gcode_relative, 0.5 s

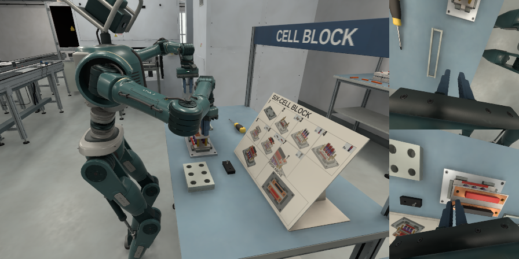R 399 -155 97, 0 0 -100, -41 91 0, 8. L 375 160 202, 0 0 -100, -100 0 0, 20. Base. Camera 208 -950 484, 16 89 -42, 98 -18 -1

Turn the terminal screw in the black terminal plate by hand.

T1 G91 G1 X2.7 Y-3.1 Z-0.1 A0.2 B0.3 C52.5 S22.8
